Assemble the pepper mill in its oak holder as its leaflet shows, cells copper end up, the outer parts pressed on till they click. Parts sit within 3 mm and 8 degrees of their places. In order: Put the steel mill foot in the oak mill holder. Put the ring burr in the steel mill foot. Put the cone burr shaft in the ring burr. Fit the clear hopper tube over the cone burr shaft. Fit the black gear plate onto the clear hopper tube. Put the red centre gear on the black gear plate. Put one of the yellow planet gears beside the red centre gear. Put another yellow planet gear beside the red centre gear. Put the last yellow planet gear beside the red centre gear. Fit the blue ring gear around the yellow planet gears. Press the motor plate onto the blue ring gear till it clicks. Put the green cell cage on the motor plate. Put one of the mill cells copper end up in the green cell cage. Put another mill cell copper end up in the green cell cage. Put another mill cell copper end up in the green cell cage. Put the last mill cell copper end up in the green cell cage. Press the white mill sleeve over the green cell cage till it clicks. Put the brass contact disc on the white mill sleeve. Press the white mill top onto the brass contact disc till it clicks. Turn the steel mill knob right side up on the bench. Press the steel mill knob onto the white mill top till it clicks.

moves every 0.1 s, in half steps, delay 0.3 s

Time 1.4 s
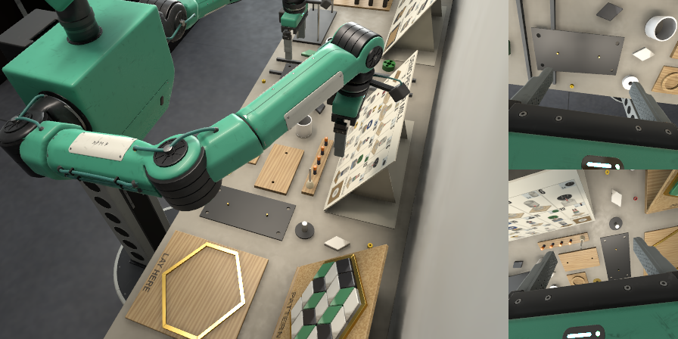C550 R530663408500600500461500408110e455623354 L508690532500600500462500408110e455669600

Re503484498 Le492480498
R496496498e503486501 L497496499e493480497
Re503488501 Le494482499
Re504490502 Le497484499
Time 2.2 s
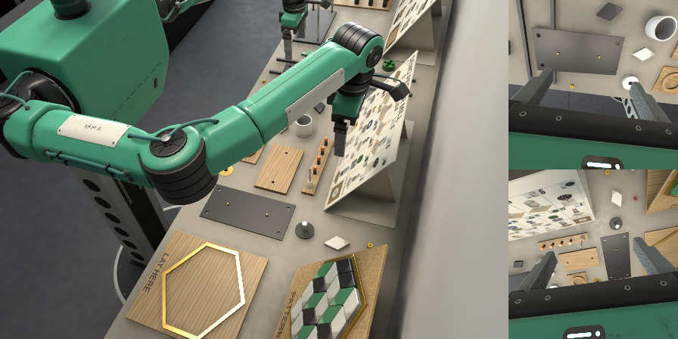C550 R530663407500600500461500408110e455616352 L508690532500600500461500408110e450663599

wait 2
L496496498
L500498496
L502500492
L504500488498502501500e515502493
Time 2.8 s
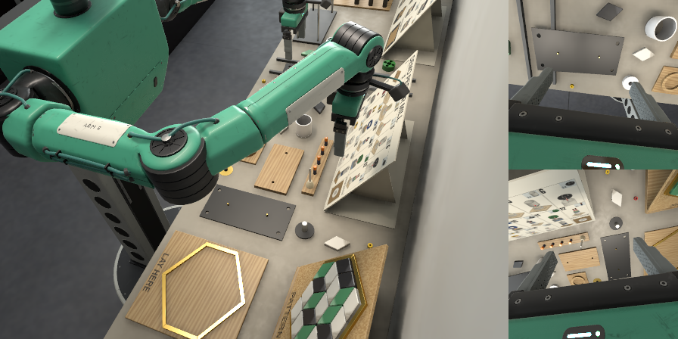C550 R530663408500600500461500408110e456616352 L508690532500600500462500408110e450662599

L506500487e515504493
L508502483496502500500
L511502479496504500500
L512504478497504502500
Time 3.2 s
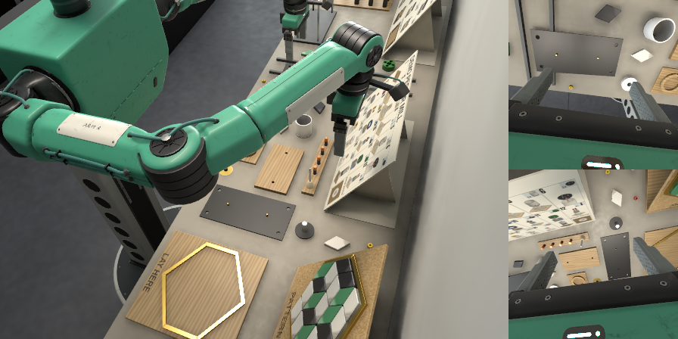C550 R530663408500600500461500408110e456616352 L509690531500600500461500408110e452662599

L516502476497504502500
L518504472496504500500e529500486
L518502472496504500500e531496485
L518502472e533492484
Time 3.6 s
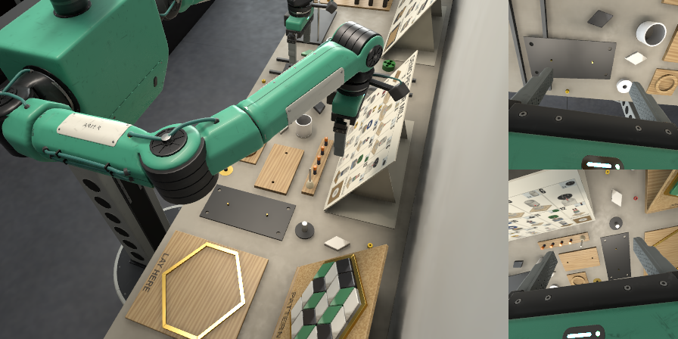C550 R530663408500600500461500408110e456615352 L512691527498600497459497409110e455661597

L521502473497502502500e534490483
R496498498 L524502474497504502500e536488482
L525500475e536486482
L526498477e534484483
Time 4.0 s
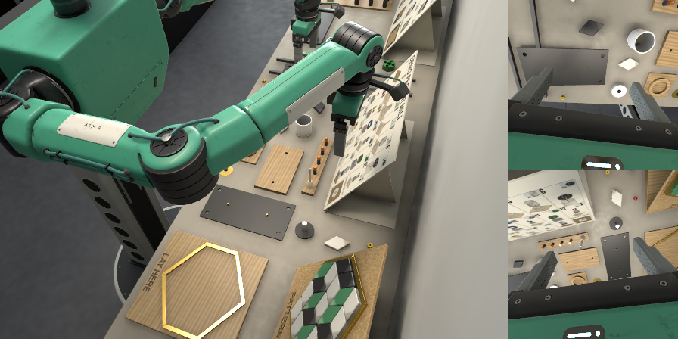C550 R530663408500600500461500408110e456615352 L517693521497600495457494410110e461660594

L525498480500502500500e534482483
L526498481e533480484
L527498486e529476486
L526496489501500497500e526474489
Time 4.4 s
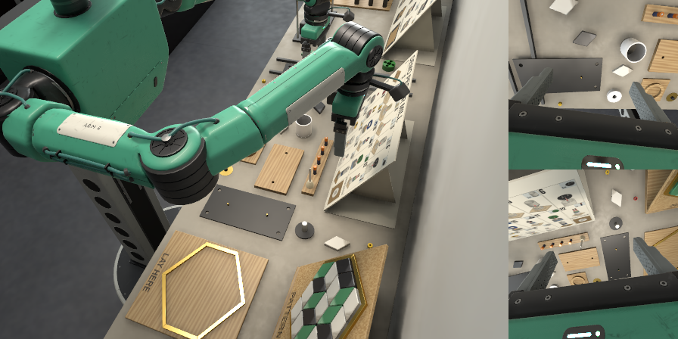C550 R530663408500600500461500408110e456615352 L522693516495600494455493411110e468657591

L525494491e524472490
L526494496503498498500e522474491
L526494500503496498500e523474488
L525494503503496498500e520474490
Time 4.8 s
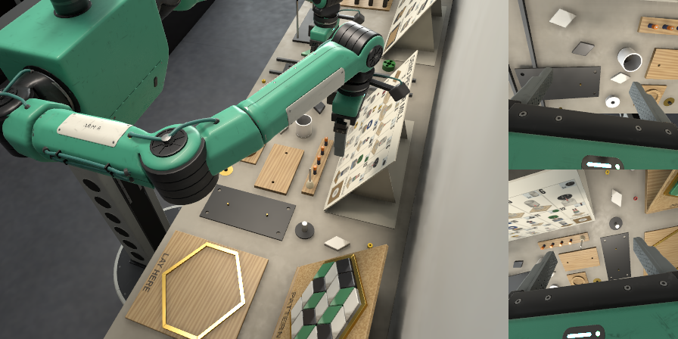C550 R530663408500600500461500408110e456615352 L528693513496600494454493411110e474651589

L524492504e516474492
L523492507503496498500e515474493
L520492509502496496500e514478492
L518492510502496496500e510482494
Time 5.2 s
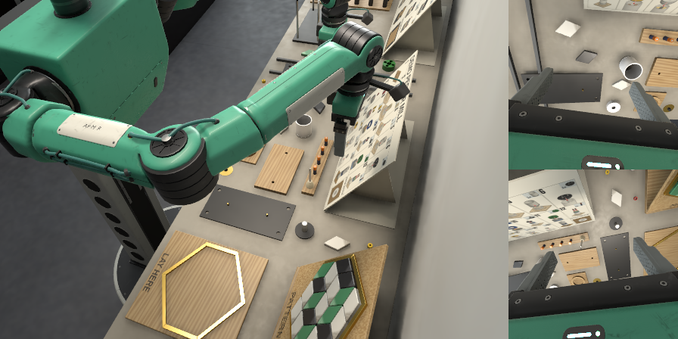C550 R530663408500600500461500408110e456615352 L534693513497600496456495410110e478645588

L516492511503496498500e510484494
L515492509502496499500e510482494
L511494507502496499500e508486495
L510494508e507488496
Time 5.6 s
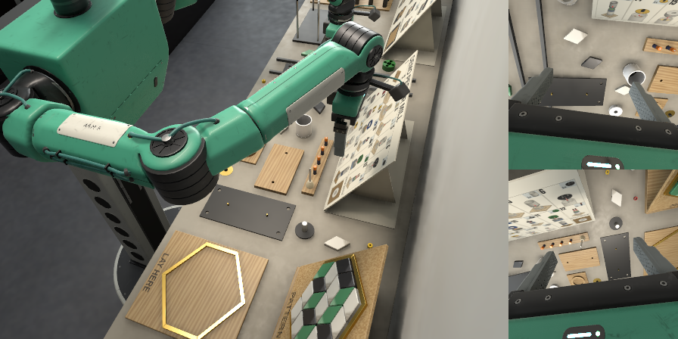C550 R530663408500600500461500408110e456615352 L539692515498600498458498409110e480640587

L506496506501498497500e503492498
L502494503501498497500e503494498
L498496501
hold
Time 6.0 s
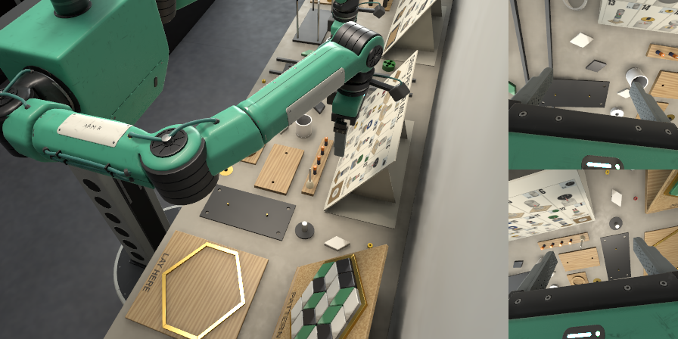C550 R530663408500600500461500408110e456615352 L542691517499600499461499408110e481637587

hold
hold
hold
L494496499
L493494497
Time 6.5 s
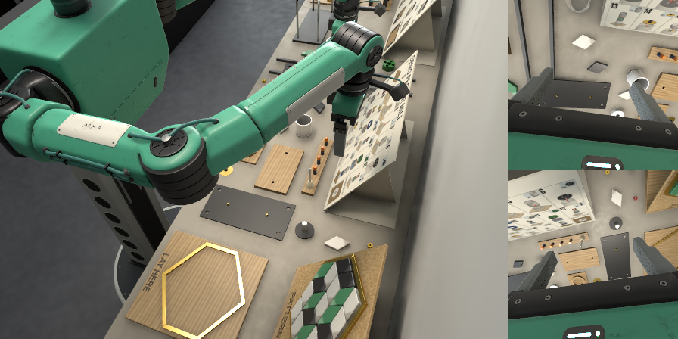C550 R530663408500600500461500408110e456615352 L543691518500600500461500408110e481636587

hold
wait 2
L498506520501496502500
L500516542501492502462
L500526568500488504500
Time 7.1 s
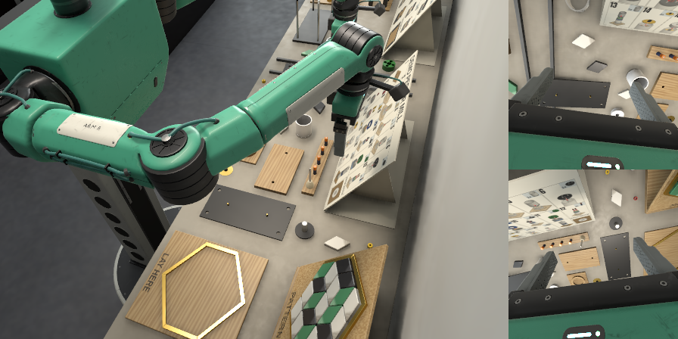C550 R530663408500600500461500408110e456615352 L543690517500600500461500408110e480635587

L499534585501486506500
L499536597501484506500
L500536599501482506500
L501536600501482506500
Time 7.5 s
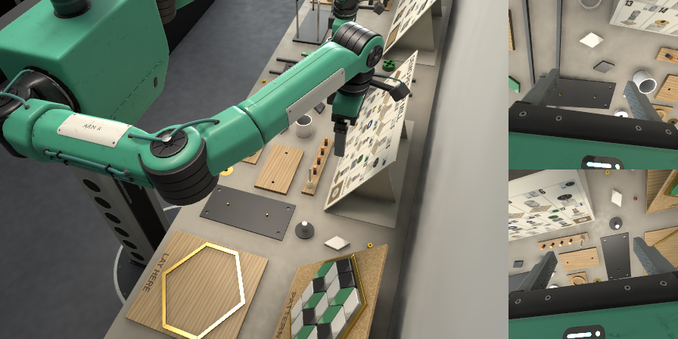C550 R530663408500600500461500408110e456615352 L544694525498600500466499406083e477635590

L500538602501482506500
L501538600501482506500
L501538600501482506500
L502540598501482506500
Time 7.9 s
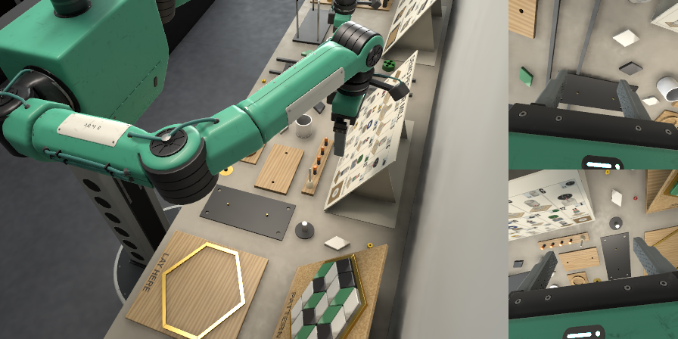C550 R530663408500600500461500408110e455615352 L544702546493600500478499402072e470634595

L503540599501482506500
L506536597501484506500
L505534598501484506500
L504534601501482506500
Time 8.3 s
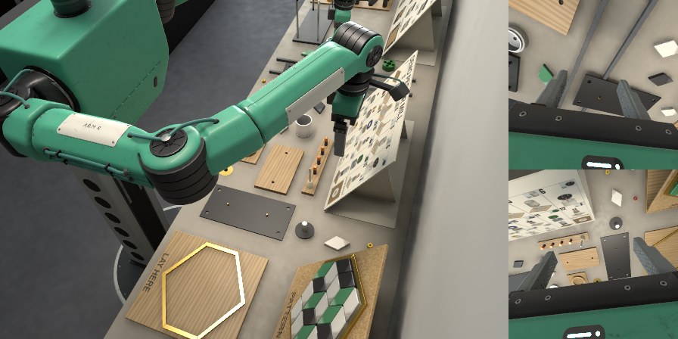C550 R530663408500600500461500408110e455615352 L545711567488599499491498400072e466634598

L501534600503482505500e524514485
L502536591503482505500
L502536579503482505500
L501538558
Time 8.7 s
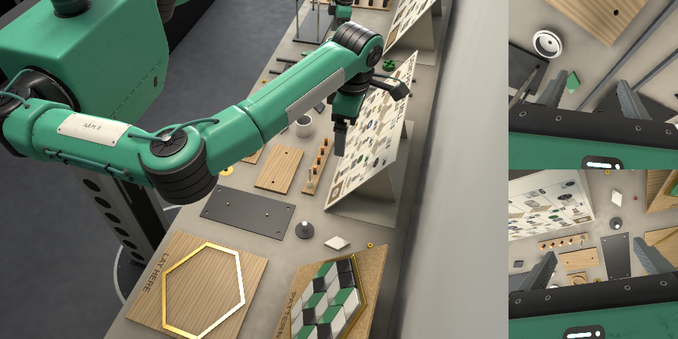C550 R530663408500600500461500408110e455615352 L547719588483598498504498400072e467636597

L499534536
L498520515
L496506505
hold
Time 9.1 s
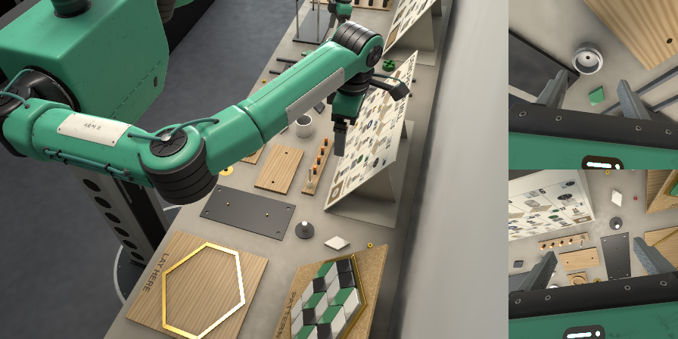C550 R530663408500600500461500408110e455615352 L548727605479598497515500401072e472640593

hold
L497518495500498500500
L497538495
L497544495
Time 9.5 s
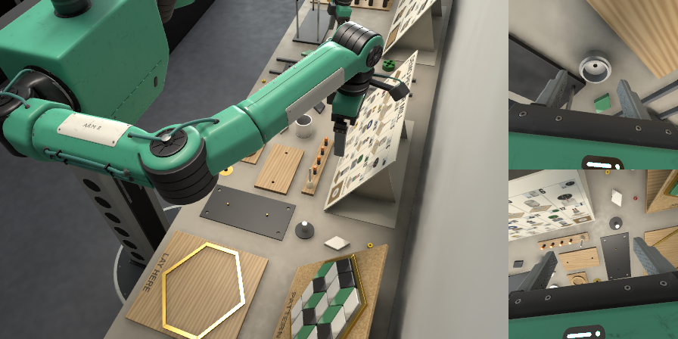C550 R530663408500600500461500408110e455615352 L548730608479598497515500401072e473642592

L496532498
L496516498
L496502500
hold
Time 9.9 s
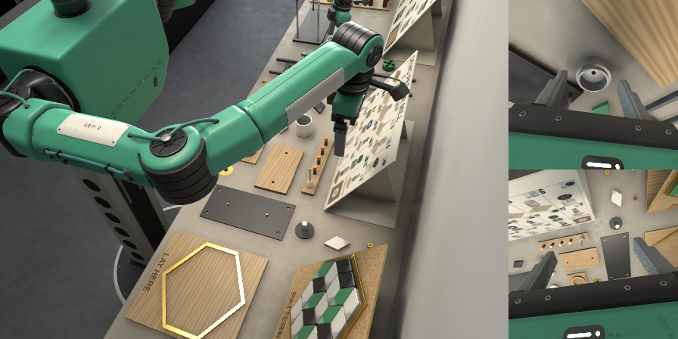C550 R531663408500600500461500408110e455616352 L548737607479598497516500401072e475645590

L496496498500500500460
L498498497500500500460
L499498498499500498460
L497496499499500498490
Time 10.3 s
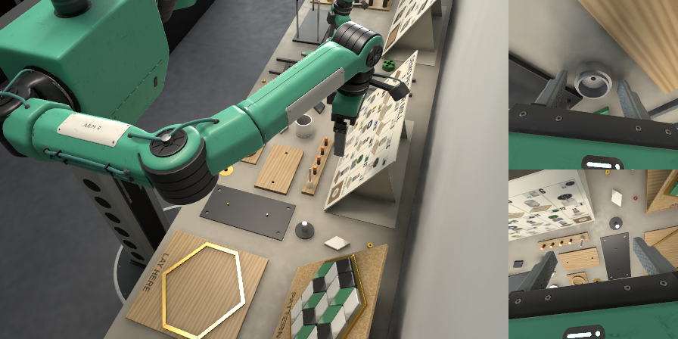C550 R530663408500600500461500408110e455615352 L548739607479598497516500401072e476646589

L497498499500500500490
L496498498500500500490
hold
hold
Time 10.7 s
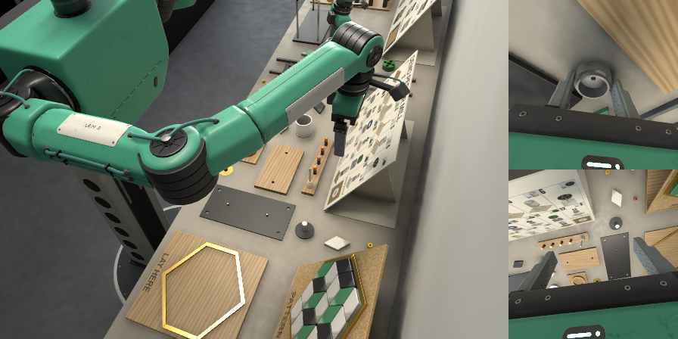C550 R530663408500600500461500408110e455615352 L548739607480598497516500401051e476646589

hold
hold
L495472496
L495448489
L493428469
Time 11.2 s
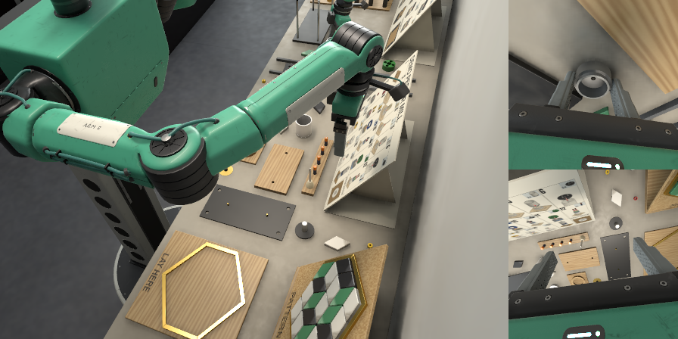C550 R530663408500600500461500408110e455616352 L548739607480598497516500401051e476646589

L490428443
L486448412
L482476391
L483492381
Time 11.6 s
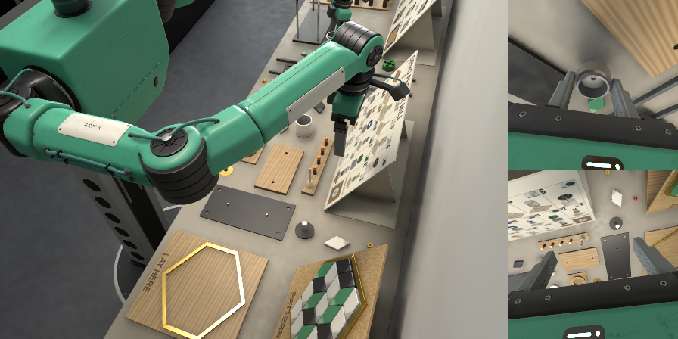C550 R530663408500600500461500408110e455615352 L547729603480598497516500401051e472641593

L483496381498502501500e508496495
L476496385
L469494385
L458494387
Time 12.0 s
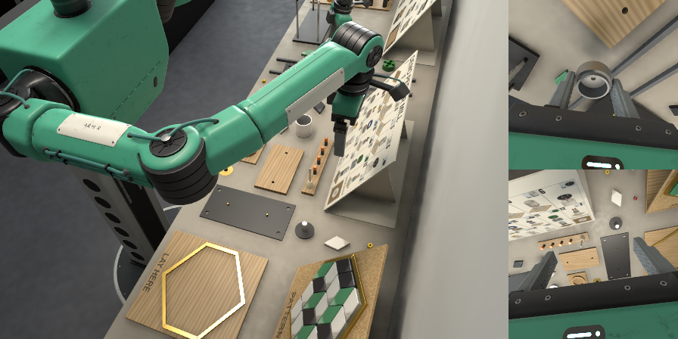C550 R530663407500600500461500408110e455616352 L544724581480598497515500401051e468637596

L453492390
L449494395
L445496397
L442498399
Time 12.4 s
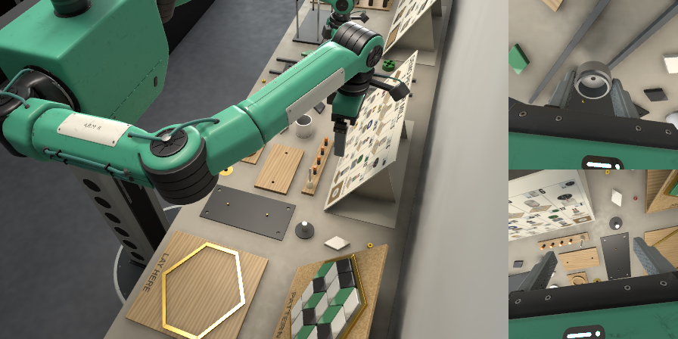C550 R530663408500600500461500408110e455615352 L537724557480598497515500401051e469637596

L441498398
L438496400
L434496402e524508482
L433496403500502500500
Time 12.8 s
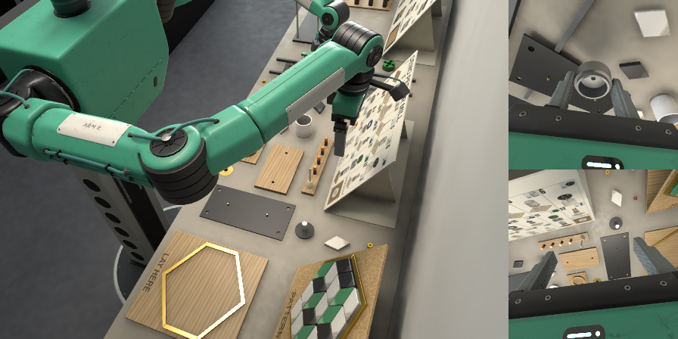C550 R530663408500600500461500408110e455615352 L528723539480598497515500401051e470638595

L434496402
L431498404
L429496405
L429494405
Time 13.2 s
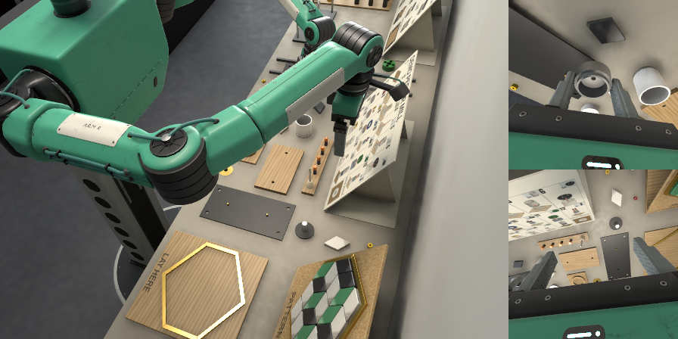C550 R530663408500600500461500408110e456615352 L513723516480598497514500401050e474640592

L429494405
L428494403e550532443
L426496404e552534432
L427494406e552534428
